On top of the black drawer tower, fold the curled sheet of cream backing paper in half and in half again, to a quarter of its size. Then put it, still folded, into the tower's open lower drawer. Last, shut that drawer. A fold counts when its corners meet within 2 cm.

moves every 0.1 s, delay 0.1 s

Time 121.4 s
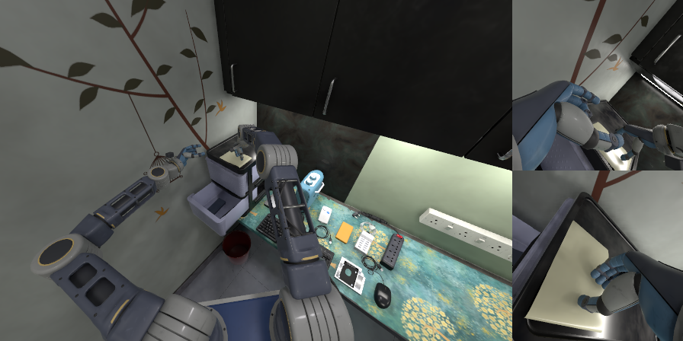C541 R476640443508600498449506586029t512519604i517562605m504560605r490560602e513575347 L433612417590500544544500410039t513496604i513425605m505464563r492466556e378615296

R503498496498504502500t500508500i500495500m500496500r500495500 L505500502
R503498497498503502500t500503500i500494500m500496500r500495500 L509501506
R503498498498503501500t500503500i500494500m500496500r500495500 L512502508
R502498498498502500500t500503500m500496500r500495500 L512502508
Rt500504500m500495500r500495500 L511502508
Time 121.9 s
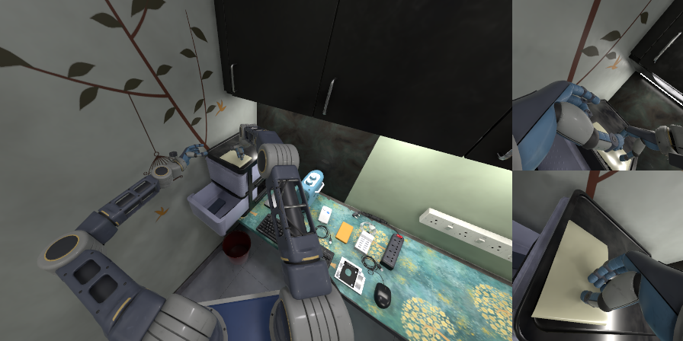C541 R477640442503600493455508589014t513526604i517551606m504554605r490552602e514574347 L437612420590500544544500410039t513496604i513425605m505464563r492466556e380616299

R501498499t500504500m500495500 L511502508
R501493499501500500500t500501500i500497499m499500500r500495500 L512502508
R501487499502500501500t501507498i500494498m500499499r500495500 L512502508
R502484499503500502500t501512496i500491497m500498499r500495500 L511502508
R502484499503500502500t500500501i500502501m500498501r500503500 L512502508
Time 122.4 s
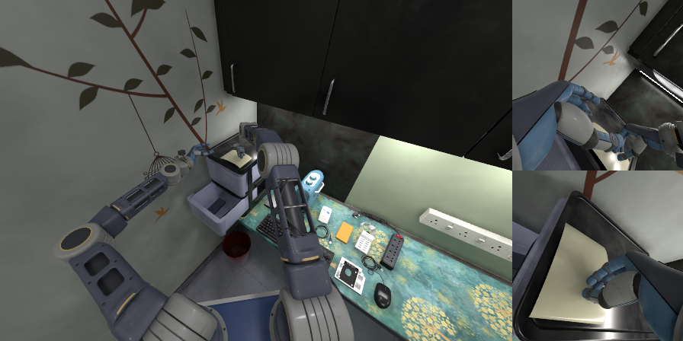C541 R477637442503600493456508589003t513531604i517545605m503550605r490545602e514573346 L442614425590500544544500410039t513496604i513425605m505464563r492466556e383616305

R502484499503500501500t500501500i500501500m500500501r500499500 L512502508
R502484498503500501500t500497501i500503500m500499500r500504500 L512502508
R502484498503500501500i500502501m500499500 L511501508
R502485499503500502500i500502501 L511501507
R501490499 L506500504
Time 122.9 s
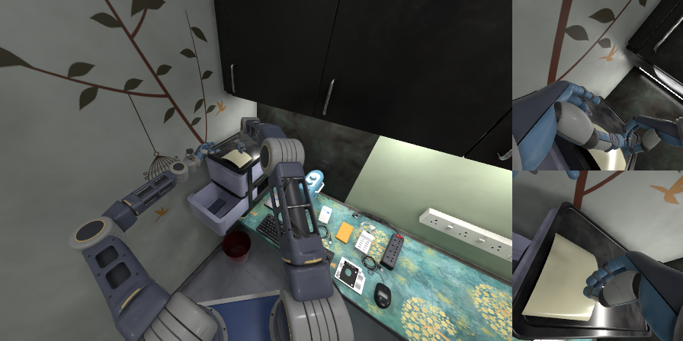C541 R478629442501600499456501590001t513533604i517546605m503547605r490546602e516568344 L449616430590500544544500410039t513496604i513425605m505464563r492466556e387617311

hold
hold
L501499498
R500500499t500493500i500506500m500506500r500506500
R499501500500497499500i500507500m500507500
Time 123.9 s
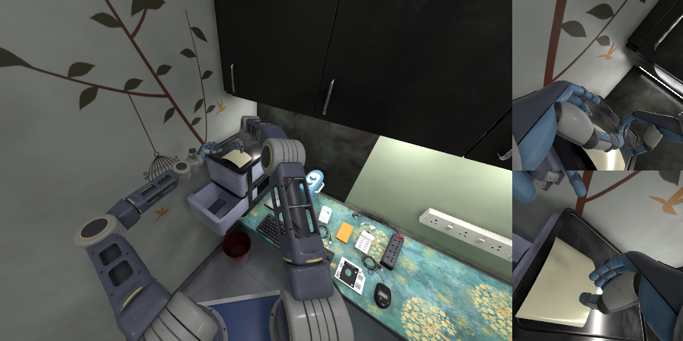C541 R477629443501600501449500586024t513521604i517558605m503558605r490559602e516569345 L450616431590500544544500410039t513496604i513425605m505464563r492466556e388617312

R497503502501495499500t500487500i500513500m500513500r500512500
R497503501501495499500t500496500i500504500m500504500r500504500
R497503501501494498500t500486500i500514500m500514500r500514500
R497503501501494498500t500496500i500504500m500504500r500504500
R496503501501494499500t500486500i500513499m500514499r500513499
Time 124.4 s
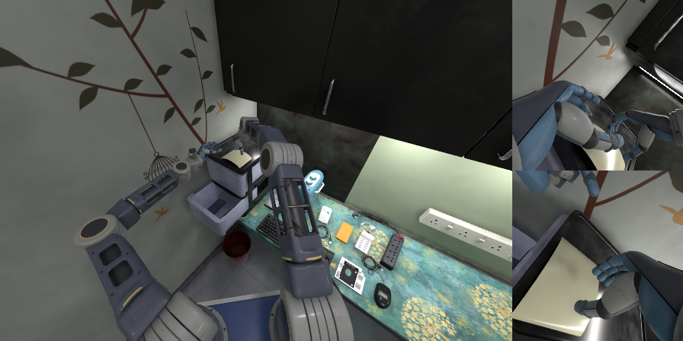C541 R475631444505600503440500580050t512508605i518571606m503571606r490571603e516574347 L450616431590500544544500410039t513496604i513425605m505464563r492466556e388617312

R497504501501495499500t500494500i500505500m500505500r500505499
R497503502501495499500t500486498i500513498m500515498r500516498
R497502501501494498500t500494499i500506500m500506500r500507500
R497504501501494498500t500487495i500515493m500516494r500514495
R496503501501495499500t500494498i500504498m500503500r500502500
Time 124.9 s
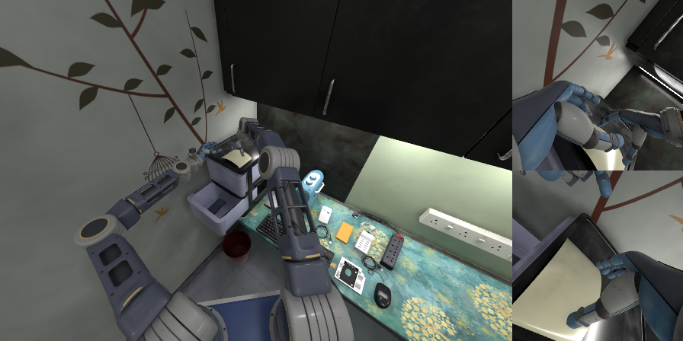C541 R473633446507600505432501573080t512492604i518588605m503588605r490589602e515579349 L450616431590500544544500410039t513496604i513425605m505464563r492466556e388617312

R496504501501495499500t500491496i500512493m500512494r500512493
R497503501501494498500t500493497i500507496m500505498r500506497
R497503501501494498500t498488493i500518487m500515489r500516488
R496503501501495499500t500487490i500514490
R496503500501495499500t499491492i500511491r500508493
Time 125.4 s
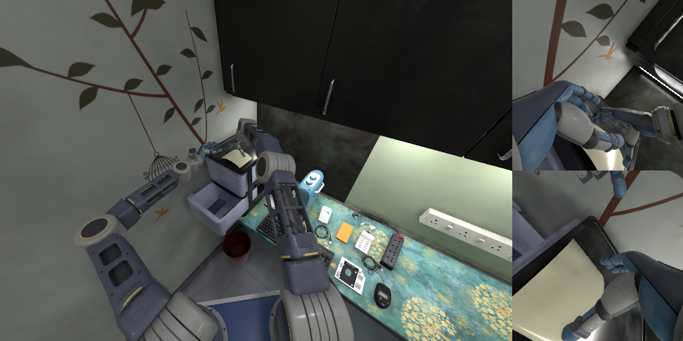C541 R471635447509599508425502566080t512479598i517600599m503602598r490603594e513586352 L450616431590500544544500410039t513496604i513425605m505464563r492466556e388617312

R497503500501495499500t502496495i500504495
R499502500501497499500t501498497i500501498
hold
hold
hold
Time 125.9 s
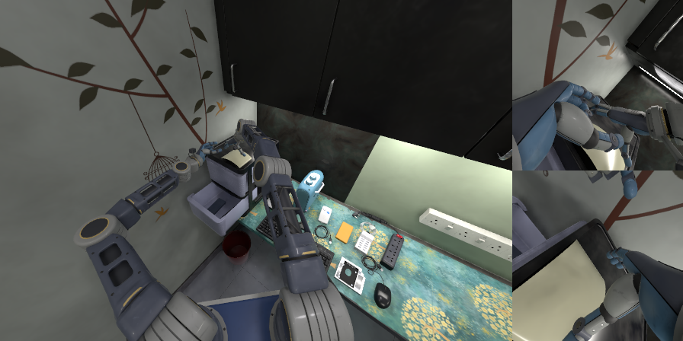C541 R469637448510599510420502561080t513469589i518610590m503610591r489611587e511590353 L450616431590500544544500410039t513496604i513425605m505464563r492466556e388617312

R501504498
R501510498
R501513498
R501512498
R501510498
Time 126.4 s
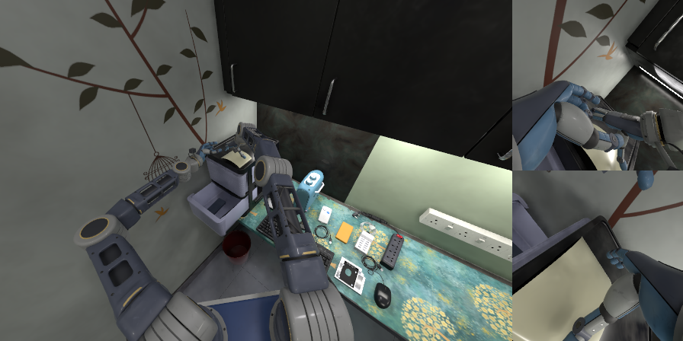C541 R469642448510599510421502561080t513469589i518610590m503610591r489611587e512590353 L450616431590500544544500410039t513496604i513425605m505464563r492466556e388617312

R500508499
R500507499
R500505498500499500500
hold
hold
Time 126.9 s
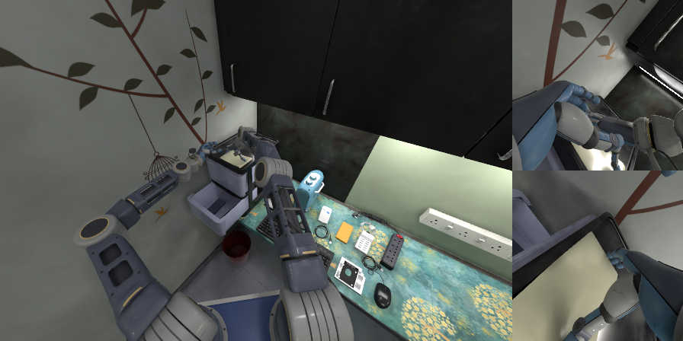C541 R469646448510599510420502560080t513469589i518610590m503610591r489611587e512592353 L450616431590500544544500410039t513496604i513425605m505464563r492466556e388617312

hold
R503497497500501501500t500503503i500499501r500494506
R504496496i500497502m500498501
R503497496t500502502i500496503m500496503r500497502
R501500497i500499501m500499501r500497502
R501501498t500505503i500497502m500499501
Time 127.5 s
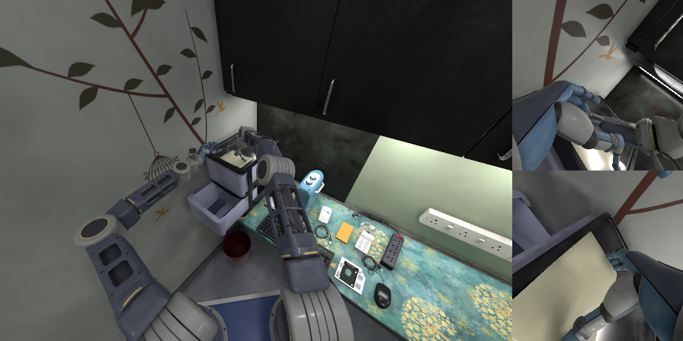C541 R470645447510599510421502561080t513471591i517607592m503608593r490606592e514589353 L450616431590500544544500410039t513496604i513425605m505464563r492466556e388617312

Rt500503503i500495504m500495504
R501498499t500503503r500499501
R501497499t500502502i500495504m500495504r500495503
R501498498t500503502i500494504m500494504
R500497498t500505503i500494504m500494504r500495503
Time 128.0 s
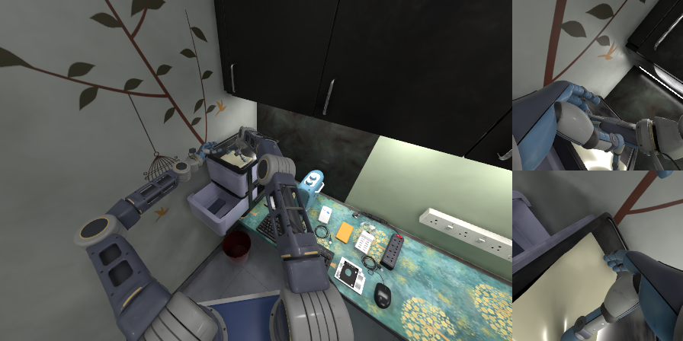C541 R470645448509599510421502561080t512475595i517603596m503604597r490602595e514589353 L450616431590500544544500410039t513496604i513425605m505464563r492466556e388617312

R500497498t500509505i500494504m501494504r500496503
R501497498t500510506i500494504m501494504r500496503
R501497498t500508505i500494504m500494504r500496503
R501497498t500507503i500492504m500493503r500495503
R500497498t500506503i500491504m500493503r500494503
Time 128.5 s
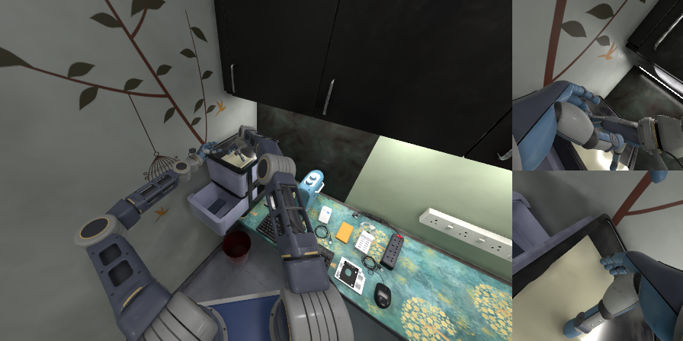C541 R470644447509599510421501561080t512486602i517596601m503597602r490595600e514588353 L450616431590500544544500410039t513496604i513425605m505464563r492466556e388617312

R501497498t500505502i500492503m500488502r500494502
R501497498499501499500m500494501r500494501
R501497498t500502501m500494500r500495500
Rt500504500i501496500r500496500
R501498498t500507502i500497501m500499500r500495500
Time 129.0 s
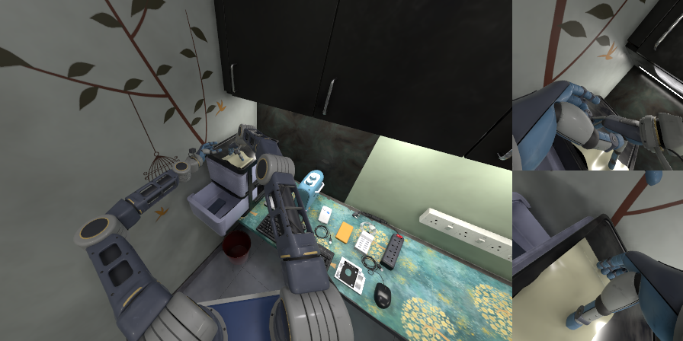C541 R470643447510599509421503561080t512492604i517587605m503585605r490586602e513588353 L450616431590500544544500410039t513496604i513425605m505464563r492466556e388617312

Rt500512503i500495502m500498501
Rt500514503i500493502m500497501r500497500
Rt500511501i500493501m500496500r500498500
hold
Rt501504500
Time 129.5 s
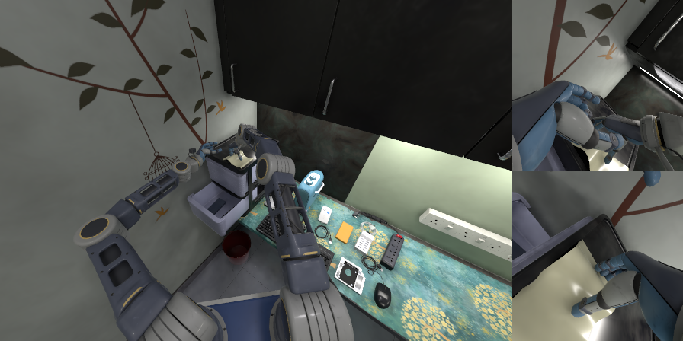C541 R470643447510599509421503561060t512507607i517579607m503581606r490581602e514588352 L450616431590500544544500410039t513496604i513425605m505464563r492466556e388617312

Rt501502499i500498500m500499500r500498500
Rt500500499
Rt500497499i500499500m501500500r500499500
R501500497499500498500t500491499i500503499m500502500r500503500
R502500496t500483498i500509498m500508500r500508500
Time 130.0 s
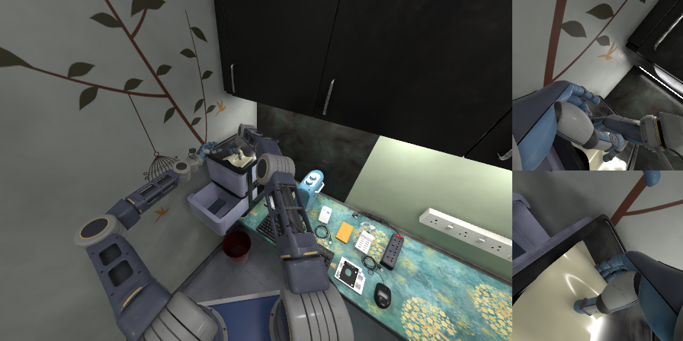C541 R470643447510599509421503561056t513510606i517577607m503579605r490578602e514588352 L450616431590500544544500410039t513496604i513425605m505464563r492466556e388617312

R503501496t500486499m500504500r500505500
R503501497t500486497i501511497m500508499r500508499
R503501497t500496499i501505499m500502500r500503500
R503501497t500493497i501510496m500509498r500508498
R503501497t500496499i501506498m500505500r500502500
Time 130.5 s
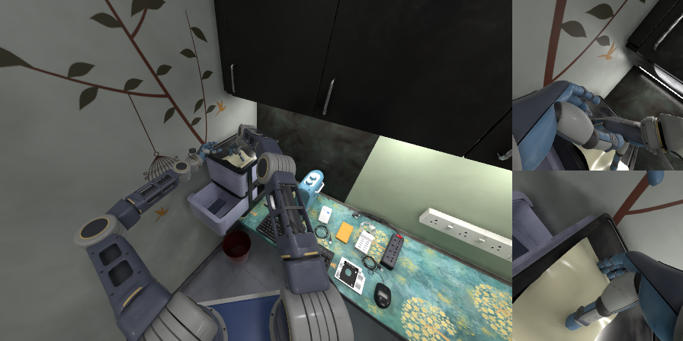C541 R471643446512599508421504561080t513491604i518590604m503588605r490588602e514586352 L450616431590500544544500410039t513496604i513425605m505464563r492466556e388617312

R504501496t500493497i501508496m500511496r500507497
R504501496t500497498i500500499m500507497r500503498
R503501497t500494497i499502498m500510494r500507496
R503500497t500495497m500507495
Rm500501499
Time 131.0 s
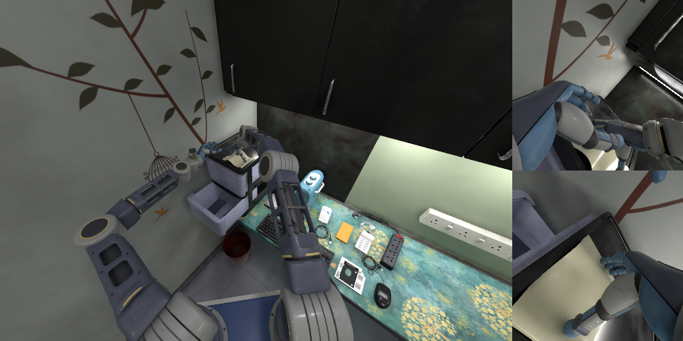C541 R472644445512599508421504561080t513484601i518597600m503600600r490596599e516584352 L450616431590500544544500410039t513496604i513425605m505464563r492466556e388617312

R501499498m500496502
hold
Ri500499500
hold
Rm500499500
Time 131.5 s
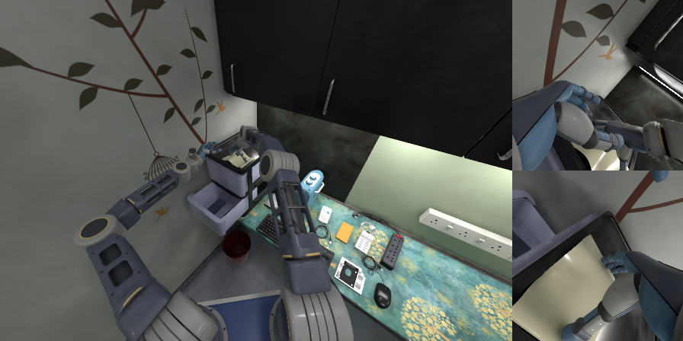C541 R473644445512599508421505561080t513481598i517599599m503599600r490599597e516584351 L450616431590500544544500410039t513496604i513425605m505464563r492466556e388617312

hold
R502501499501500502500m500499500
R503503499503500504500
R503502498503500504500
R502501498
hold
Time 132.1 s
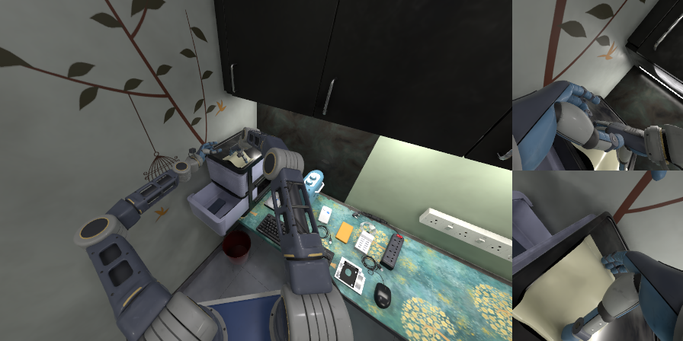C541 R473645445508599511421499561080t513481598i517598599m503599600r490599597e519582351 L450616431590500544544500410039t513496604i513425605m505464563r492466556e388617312

hold
hold
R501500499499500500500t500504502i500497502m500498501r500495503
R502499499498500501500t500508504i500496502
R502499499t500518505i500491503m500494501r500495503
R503499499499500501500t501525506i500487504m500492502
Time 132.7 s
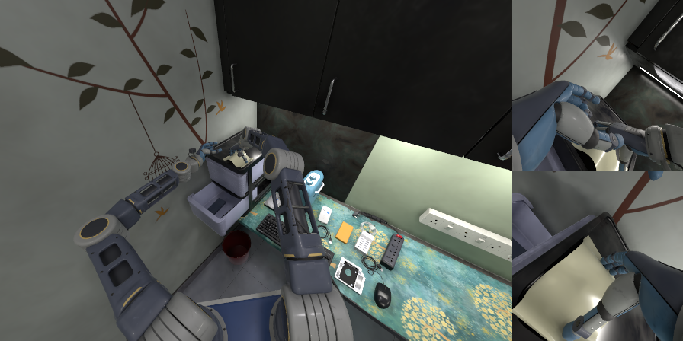C541 R474644445507599509421500561080t512484600i517596600m503597601r490595600e519583351 L450616431590500544544500410039t513496604i513425605m505464563r492466556e388617312

R502499499498500502500
R502500499498500502500t501517503r500499500
R502501499498500502500t502519502i500490503m500492503r500493501
R502502499t502518502i500490504m500492504r500492501
R502502499499500502500t502518502i500489504m500490503r500491501
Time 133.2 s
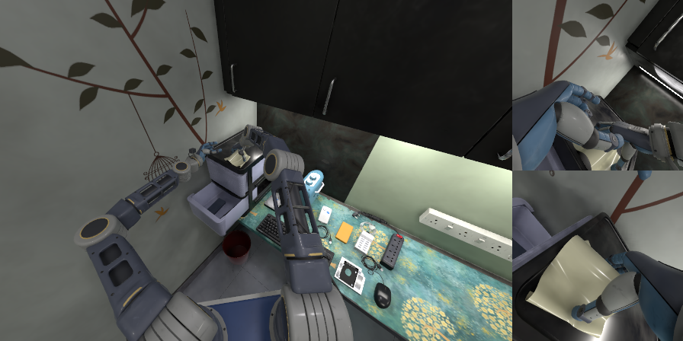C541 R475643445505600506421500562065t512505605i517580605m503586604r490589601e520584352 L450616431590500544544500410039t513496604i513425605m505464563r492466556e388617312

R502503499498500502500t502517500i500490502m500488500r500492501
R502504499498500502500t502516497i500489499r500491500
R501504498498500501500
R502504498498500501500t502515494i500482496m500488499r500493500
R502503498498500501500t501507496i500486497m500487499r500484500
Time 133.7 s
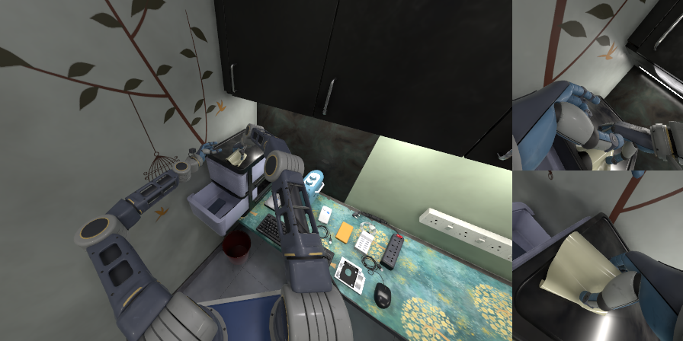C541 R475643445503600503421500562032t513526604i517568606m503572605r490576602e520586353 L450616431590500544544500410039t513496604i513425605m505464563r492466556e388617312

Rt500498500i500492499m500489500r500482500
Rt498487503i501503501m500496501r500485500
Rt499489503i501503501
Rm500499500r500495500
hold
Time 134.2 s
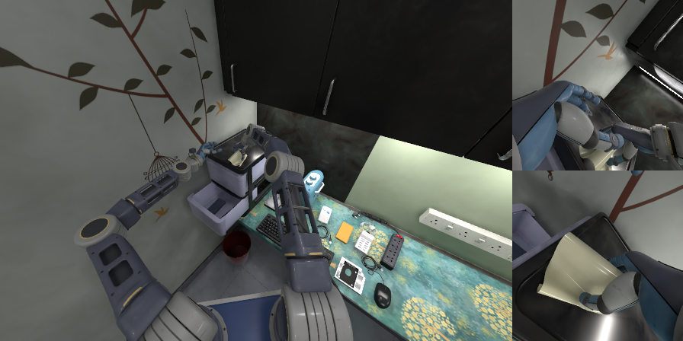C541 R475643445502600502421500562025t513522604i518558605m503560605r490556602e521587353 L450616431590500544544500410039t513496604i513425605m505464563r492466556e388617312

Rt500499500i500501500
Rt500501500i499500500m500499500
R500502497499499501500t500505499i500497500m500497500
R500502497498499501500t501510498i500495499m500496499
R501501497498499501500t501513497i500493499m500496499
R500500498i500494499m500496499r500499500
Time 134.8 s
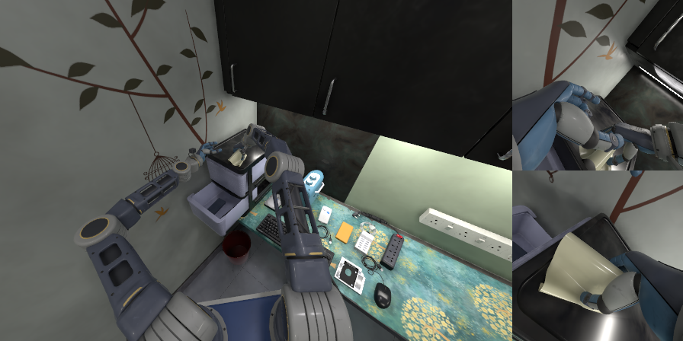C541 R475643445501600500421500561018t513526603i518556605m504557605r490554602e521588353 L450616431590500544544500410039t513496604i513425605m505464563r492466556e388617312

R500498498t501507498i500495499r500498500
R500496498m500497500r500497500
R501495499t500503499i500497499m500497500r499497500
R501496499
Rt500502500i500498500m500498500r500498500
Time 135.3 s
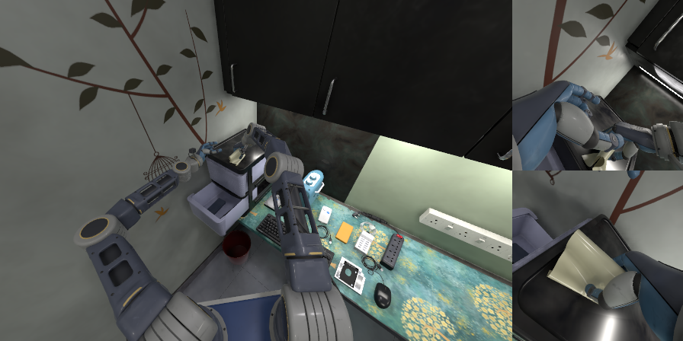C541 R475642444500600499421501561002t514536601i518549603m504552604r490551602e520588353 L450616431590500544544500410039t513496604i513425605m505464563r492466556e388617312

R500496498i500498500
R501487498500501500500t500503500i500497500m500499500r500498500
R501479498500502500500t500504499i500496499m500498499r500498500
R502481497500506500500m500498500r500498500
R502487497500510500500t500504499m500498500r500498500
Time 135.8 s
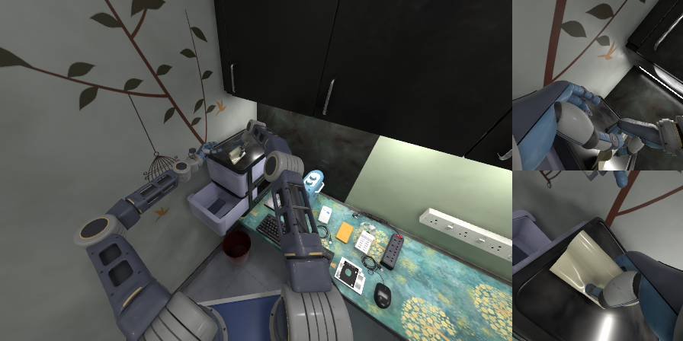C541 R476637444500600499422501562000t513537601i518548604m504549604r489549602e520586353 L450616431590500544544500410039t513496604i513425605m505464563r492466556e388617312

R503490497501512500500r500498500
R502491496501512500500t501505498i499496499
R503491496500511500500i499495499m500498500r500498500
R503492496500511500500
R503491497500511500500t501506498
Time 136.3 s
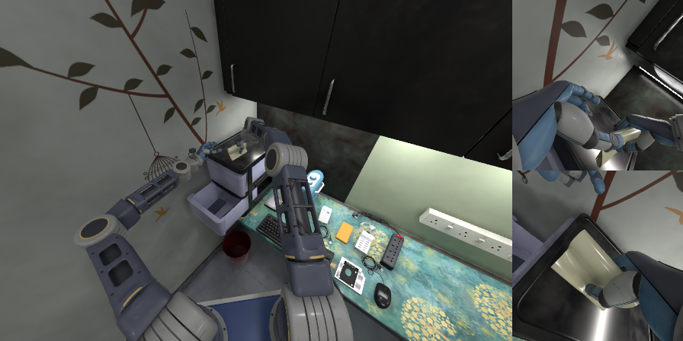C541 R477632443500600500436501577000t513537602i517548604m504548604r489546603e520575348 L450616431590500544544500410039t513496604i513425605m505464563r492466556e388617312

R502491497500512500500i500495498m500498499r500499500
R502491496500512500500
R502492496500511500500i500494498r500499500
R502495497
hold
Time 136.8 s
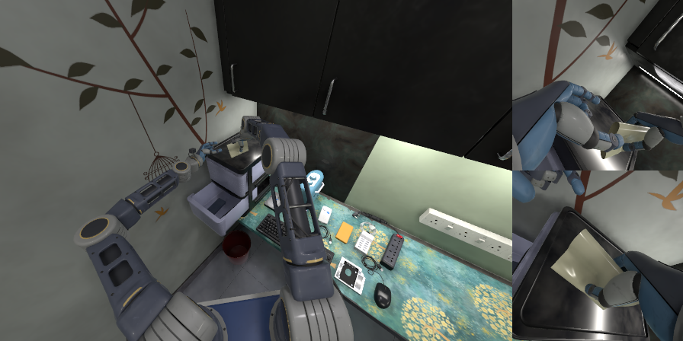C541 R478628442500600499454501589000t513537602i517548604m503547604r489545603e516568344 L450616431590500544544500410039t513496604i513425605m505464563r492466556e388617312

R501499499t501507498
hold
Rr500499499 L501499499499500499500
Rt501507497m500498500 L505501501494502496500
Ri500493498r500499500 L509503503489503492500i499502500
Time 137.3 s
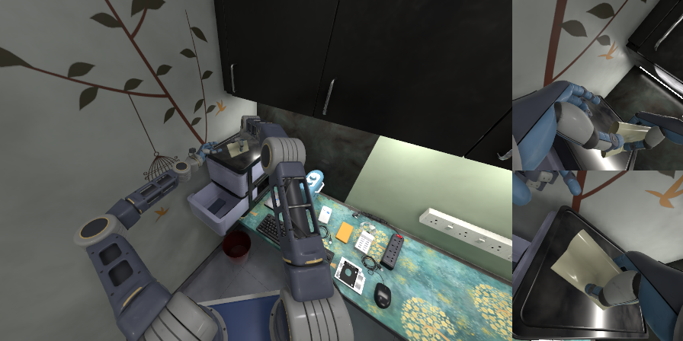C541 R478628442500600499455501589000t513537602i517548605m503546604r489544602e516567344 L450616431590500544544498410039t513496604i513425605m505464563r492466556e388617312

Rr500499500 L510505505487504489500t500499500i499501500
Rm500498499 L510505505486504489500t500500501i500502500
Rt501508497r500499500 L510505504486504489500t500499500i500501500
L511505504486504489500t500501500i500502500
L511505504486504490500t500496500i500506501m500500499r500500499
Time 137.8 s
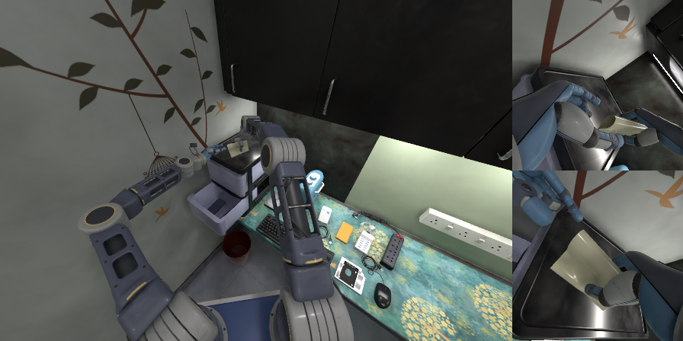C541 R478628442500600499455501589000t514537603i518547605m503546604r489544602e516568344 L456619434592491538533467412037t512495605i513427605m505464563r492466556e392609317

Rr500499500 L511504504487504490500t500498499i500501500
L512502505490503492500t500497500i500504500
L515501505494502495500t500498500i500500499
L516498505t500496500i500504500
L517497505t500499500i500499500m500500501
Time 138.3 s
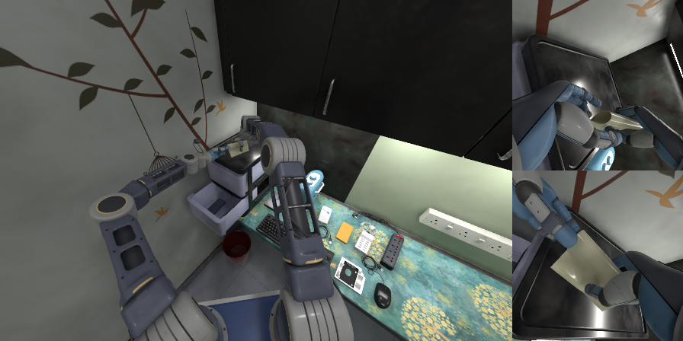C541 R478628442500600499455501589000t514537603i518547605m503546604r489543603e516567344 L462621437592485535522448418032t512492605i513432605m505464562r492466555e397605322

L511497503
hold
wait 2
Lt500495500i500505500
hold
Li500505500
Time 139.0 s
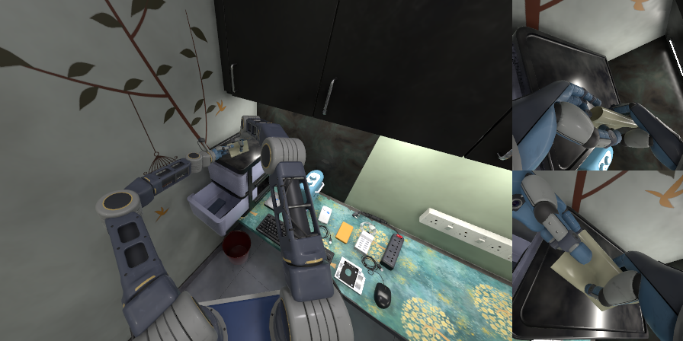C541 R478628442500600499455501589000t514537603i518547605m503546604r489543603e516567344 L466620439592485535523448418030t513490605i513432605m505464563r492466555e400604324

Lt500496500i500505500
Lt500496500i500505500
Lt500496500i500505500
Lt500496500i500505500
Lt500495500i500505500
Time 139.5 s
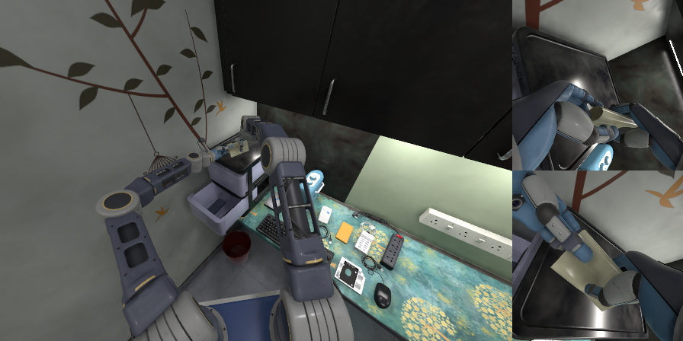C541 R478628442500600499455501589000t514537603i518547605m503546604r489543603e516567344 L466620439592485535523448418019t513483605i513440605m505464563r492466555e400604324

Lt500495500i500505500
Lt500495500i500505500
Lt500495500i500505500
Lt500495500i501505500
Lt500495500i501505500
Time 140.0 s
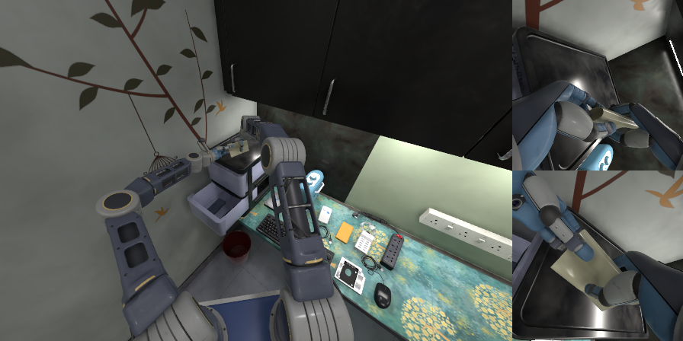C541 R478628442500600499455501589000t514537603i518547605m503546604r489543603e516567344 L466620439592485535523448418009t513476605i513447605m505464563r492466555e400604324

Lt500495500i501505500
Lt500495500i500505500
Lt499494500i500506500
Lt499494499i500506499
Lt500494500i501506499
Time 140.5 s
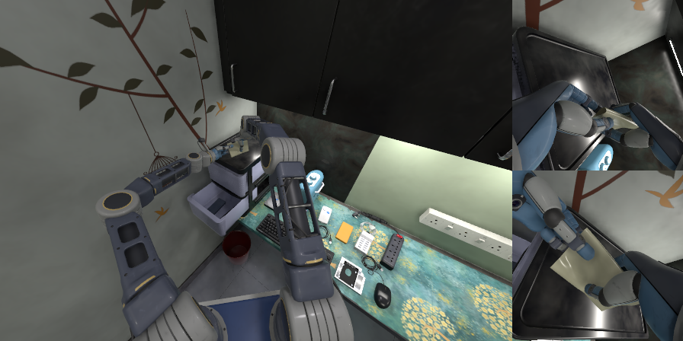C541 R478628442500600499455501589000t514537603i518547605m503546604r489543603e516567344 L466620439592485535523448418000t513469605i514454606m505464563r492466555e400604324

Lt500494500i501506498
Lt500493499
hold
Lt501487495i502510496m500500498r500500499
Lt502482493i503515494m500500497r500500497
Lt502480493i503517493
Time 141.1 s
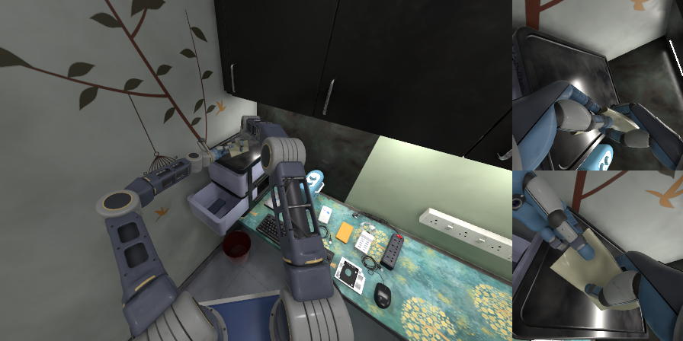C541 R478628442500600499455501589000t514537603i518547605m503546604r489543603e516567344 L466620439592485535523448418000t513468606i514458605m505464562r492466554e400604324

Lt502479493m500500497r500500498
Lr500500498
Lm500500497r500500498
Lr500500498
Lm500500497r500500498
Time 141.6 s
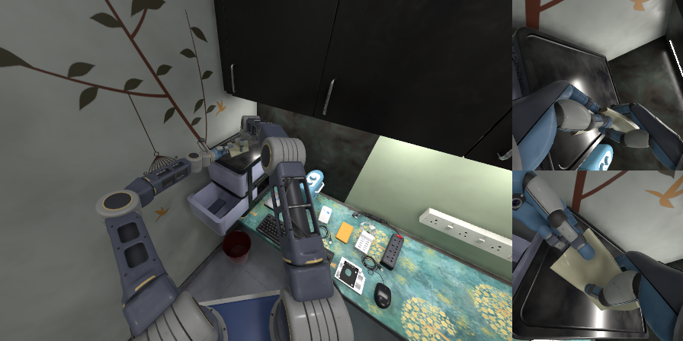C541 R478628442500600499455501589000t514537603i518547605m503546604r489543603e516567344 L466620439592485535523448418000t512467606i514457605m505463557r492466551e400604324

Rt500506498i499495498m500499500r500501500 Lr500499498
Rt500496501i500502500m500506501r500508500 Lm500500498r500499498
Rt499485502i500510501m500513501r500515500 Lm500499498
Rt499482502i500513501m500514501r500516500 Lr500499499
Rt499486501 Lr500499499
